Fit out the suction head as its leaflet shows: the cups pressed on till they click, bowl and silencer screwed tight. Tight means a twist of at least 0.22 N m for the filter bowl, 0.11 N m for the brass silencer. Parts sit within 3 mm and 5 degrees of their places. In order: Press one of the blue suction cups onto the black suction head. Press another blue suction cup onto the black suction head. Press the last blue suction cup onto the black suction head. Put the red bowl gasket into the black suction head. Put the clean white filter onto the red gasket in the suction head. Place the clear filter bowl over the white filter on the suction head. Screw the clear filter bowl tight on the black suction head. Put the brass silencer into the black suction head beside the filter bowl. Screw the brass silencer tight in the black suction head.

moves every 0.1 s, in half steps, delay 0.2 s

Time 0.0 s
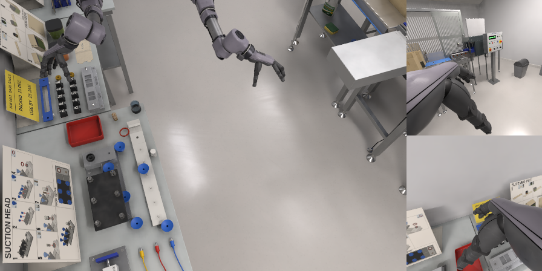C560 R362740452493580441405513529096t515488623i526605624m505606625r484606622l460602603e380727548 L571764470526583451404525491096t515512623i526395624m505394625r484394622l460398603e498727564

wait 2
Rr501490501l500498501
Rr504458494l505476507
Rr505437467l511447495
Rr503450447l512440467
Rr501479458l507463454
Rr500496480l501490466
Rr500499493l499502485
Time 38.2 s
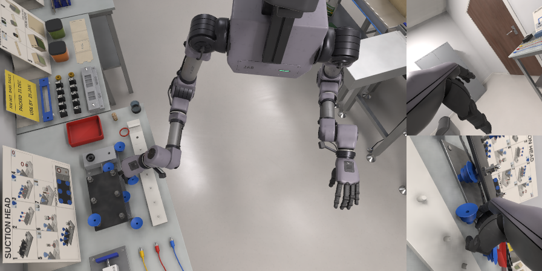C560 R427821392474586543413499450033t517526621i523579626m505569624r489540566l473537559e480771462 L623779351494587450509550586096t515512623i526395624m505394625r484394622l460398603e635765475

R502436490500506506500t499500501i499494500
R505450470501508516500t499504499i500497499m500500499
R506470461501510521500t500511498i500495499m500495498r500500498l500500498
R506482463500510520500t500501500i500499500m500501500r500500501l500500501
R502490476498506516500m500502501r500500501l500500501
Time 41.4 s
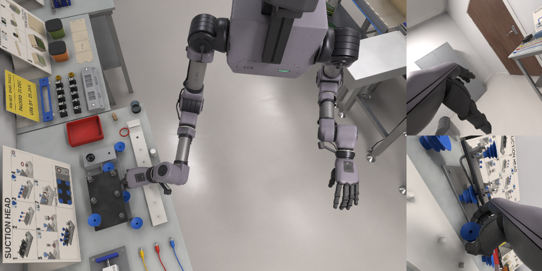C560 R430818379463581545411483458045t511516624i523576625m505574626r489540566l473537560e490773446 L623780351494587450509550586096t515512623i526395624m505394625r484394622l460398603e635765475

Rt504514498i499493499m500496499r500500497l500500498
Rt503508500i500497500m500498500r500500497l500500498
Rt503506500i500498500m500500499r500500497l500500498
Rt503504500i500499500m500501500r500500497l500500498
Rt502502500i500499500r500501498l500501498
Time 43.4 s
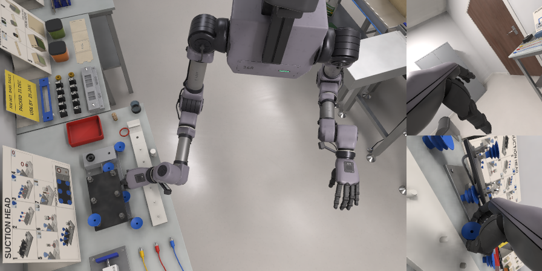C560 R430819379463581545411484457037t512520624i523575626m505570625r489540564l473538558e490773447 L623779351494586450509550586096t515512623i526395624m505394625r484394622l460398603e635765475

Rt504529492i499487498m500487496r500500497l500500498
Rl500500498
Ri499487497r500501497l500500498
hold
R494502506r500501498l500501498
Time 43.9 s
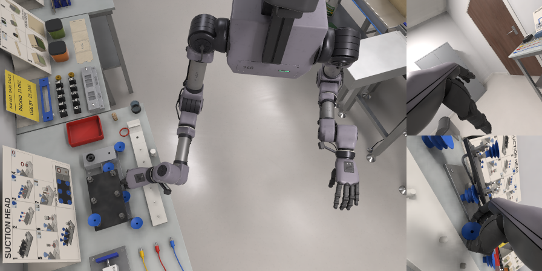C560 R430819380463581545411484457035t510521624i523573625m505569625r489540559l473538554e490773447 L623779351494586450509550586096t515512623i526395624m505394625r484394622l460398603e635765475

R496492507
R497482508t504529492r500501499l500501498
R498472507501502499500
R501470504t504525493i499489498m500489496r500501499l500501499
R503480503t503520496i500492499m500491497l500501499
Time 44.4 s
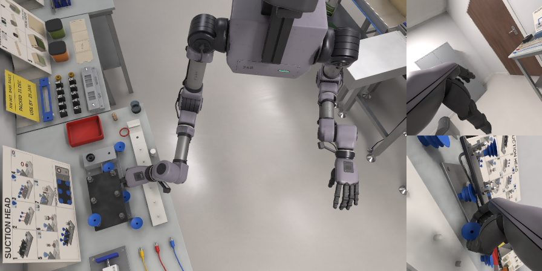C560 R430817381464581546411485457035t510521624i523572625m505569625r488542556l473539552e489773447 L623779351494587450509550586096t515512623i526395624m505394625r484394622l460398603e635765475

R503490503
Rt503520495
R500500500
hold
hold
R497490500494502500500
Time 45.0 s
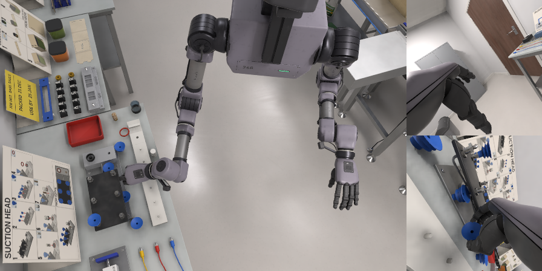C560 R430813381464581546411485458035t510521624i523573626m505570625r488543556l472540551e489773448 L623779351494586450509550586096t515512623i526395624m505394625r484394622l460398603e635765475

R496480498489504497500
R493466498482508495500
R490456496476512495500
R487450493470514495500
R486450491469514494500
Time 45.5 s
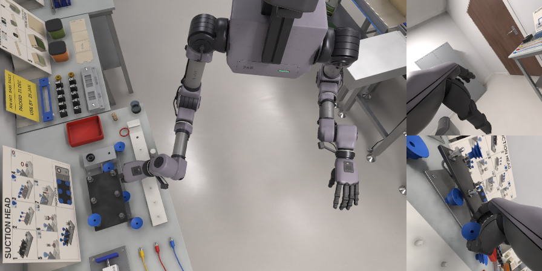C560 R429808381468586540409483463035t510521624i523573626m505570625r488543556l472540551e487772450 L623779351494586450509550586096t515512623i526395624m505394625r484394622l460398603e635765475

R483450491468516495500
R482456490469516494500
R479460487469514494500
R476466484469514494500
R474470481468514495500
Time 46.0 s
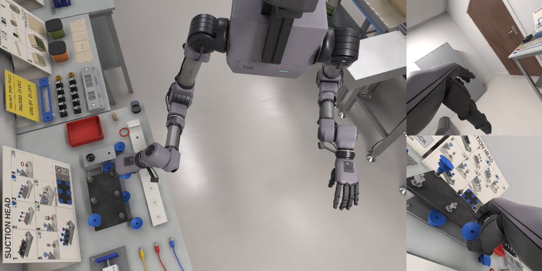C560 R425796378476596518404480481035t510521624i523573626m505570625r488543556l472540551e479771452 L623779351494586450509550586096t515512623i526395624m505394625r484394622l460398603e635765475

R472474480468514495500
R469480477469514494500
R465484475469514494500t502519495i500491498
R461490471468516495500
R460496469468516495500
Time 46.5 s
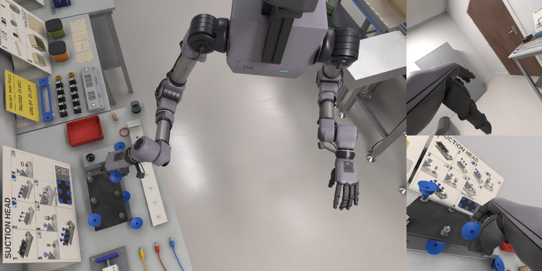C560 R418790371482598492402482499035t510521624i523573626m505570625r488543556l472540551e468767454 L623779351494586450509550586096t515512623i526395624m505394625r484394622l460398603e635765475

R460500467466514494500
R460500467468514495500t503523495i500490498m500489496
R457500467468514495500t503525493i500489497m500487495
R460500467469514494500t504528492i499488497m500486494
R460502467469514494500
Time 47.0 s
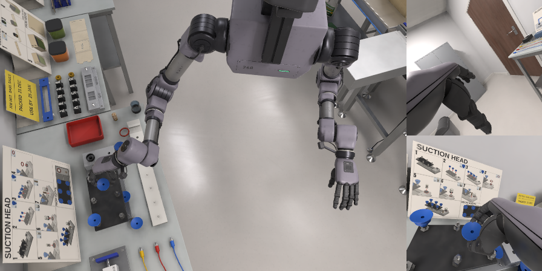C560 R408789362484593467402489517035t509521624i523573625m505570625r488543556l472540551e459762453 L623779351494586450509550586096t515512623i526395624m505394625r484394622l460398603e635765475

R461502468470514495500m500486495
R469502474475510497500
R478500483482508498500
R489500491490504498500
R496500496t505520496i500492499m500490497
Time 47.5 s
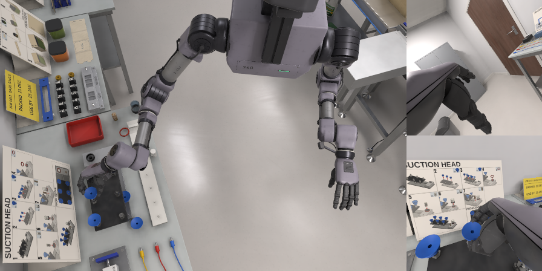C560 R398789353483583446404499529034t508522623i523572625m505570625r488543556l472540551e455760450 L623779351494586450509550586096t515512623i526395624m505394625r484394622l460398603e635765475

R499500499t505519496
Ri500492499
hold
hold
R500508500494500500500
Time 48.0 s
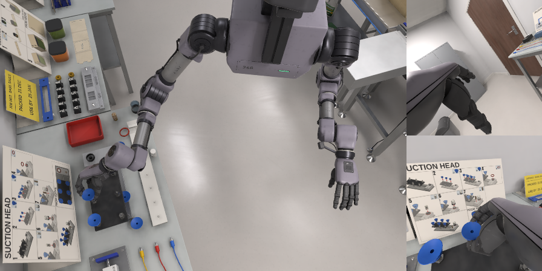C560 R397789353483581444405501530035t510521624i523573625m505570625r488543556l472540551e455759450 L623779351494586450509550586096t515512623i526395624m505394625r484394622l460398603e635765475

R501518499492500500500
R501522501493500498500
R501518501
R500510500
hold
R501502499
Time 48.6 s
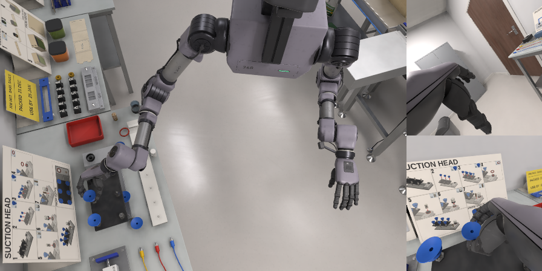C560 R397792352484579441405503530035t510521624i523573625m505570625r488543556l472540551e456760451 L623779351494586450509550586096t515512623i526395624m505394625r484394622l460398603e635765475

hold
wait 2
R501506499
R501510499
R501514499
R500512500
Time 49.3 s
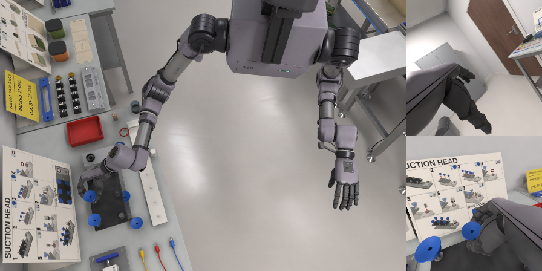C560 R397793352483579441405502530035t510522624i523573625m505570625r488543556l472540551e456760451 L623779351494586450509550586096t515512623i526395624m505394625r484394622l460398603e635765475

R500510500t502522495i500490498m500489496
Rt503525494i500489498m500488496
Rt503528492i500488497m500486495
Ri500488497m500487495
Ri500488497
R501502499
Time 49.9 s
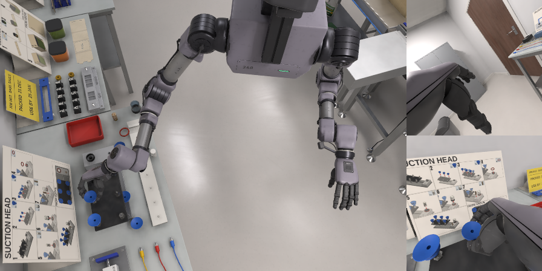C560 R397795352483579440405503530034t509522623i523572625m505569624r488543556l472540551e457761451 L623780351494586450509550586096t515512623i526395624m505394625r484394622l460398603e635765475

R501496499
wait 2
Rt503520495i500491498m500489497
R500496500500500500500t501507499i500497500m500496499
Rt500499500i500501500m500501500
hold
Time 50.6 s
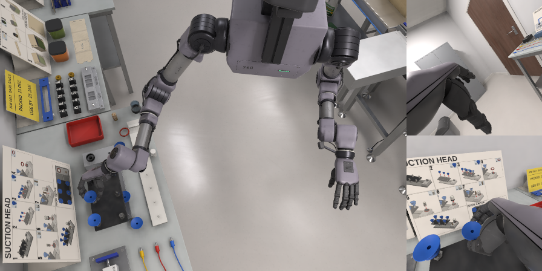C560 R398794352484579441405503530034t509522623i523573625m505570625r488543556l472540551e457761451 L623779351494587450509550586096t515512623i526395624m505394625r484394622l460398603e635765475

hold
Rt500499500i500501500m500500499
Rt500497500i500502500m500502500
Rt502493500i501507500m500507500r500499503l500499502
Rt505490500i501509500m500512500r500499505l501498505
R500502500i501508500m500510500r500499505l501498507
Rt504495501i500504500r500499506l500499505
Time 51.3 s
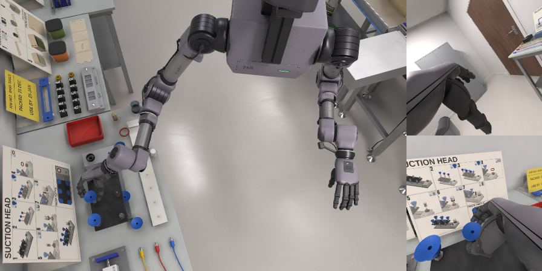C560 R398794352484579441405503530048t510515624i523579625m505577625r488542557l472539552e456760451 L623779351494586450509550586096t515512623i526395624m505394625r484394622l460398603e635765475

Ri500501500m500501501r500499505l500500504
Rr500499504
Ri500499500
Rt501501500
hold
hold
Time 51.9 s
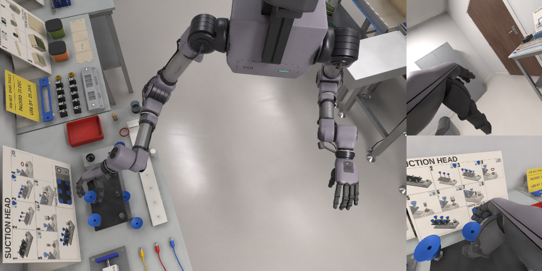C560 R398794352484579441405503530060t515509625i524584625m505584626r489540566l473538559e456760451 L623779351494586450509550586096t515512623i526395624m505394625r484394622l460398603e635765475

R503484509
R505468520
R505462548
R506470572506496500500
R507482571514486500500
R506492555523478500500
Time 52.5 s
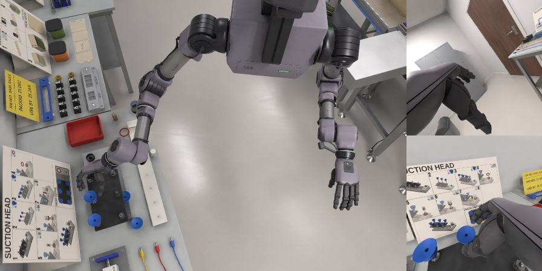C560 R399788359483579441405503530060t515509625i524584625m505584626r489540566l473538559e452758457 L623779351494586450509550586096t515512623i526395624m505394625r484394622l460398603e635765475

R503496538528474501500
R502498531530474502500
R502498526528474501500
R501498521528474501500
R501498518528474501500
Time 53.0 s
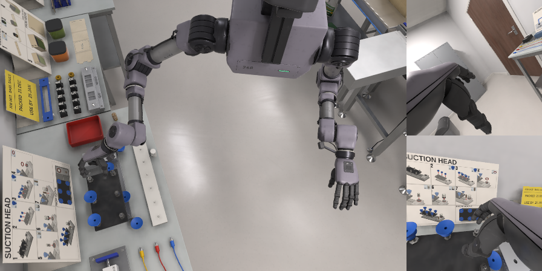C560 R400787372492590457401497511060t515509625i524584625m505584626r489540566l473538559e438743472 L623779351494586450509550586096t515512623i526395624m505394625r484394622l460398603e635764475

R501500518528474501500
R501502521528474501500
R501504524528474501500
R504508527527474502500
R504516533527474502500
